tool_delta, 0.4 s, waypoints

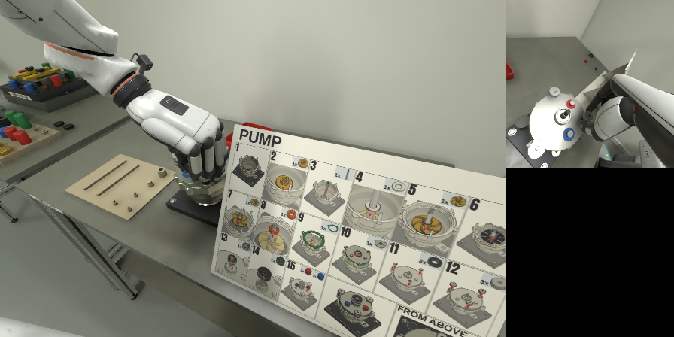R -119 320 380, 0 100 0, 98 0 -18, 8, tips 21 46 176, 22 88 178, 9 62 99, -14 57 87, -29 57 78. Camera 1321, -3 63 78, 100 5 0

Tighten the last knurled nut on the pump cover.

R500500501500500535492t501511497i502488497m500500494r500502494l500501496
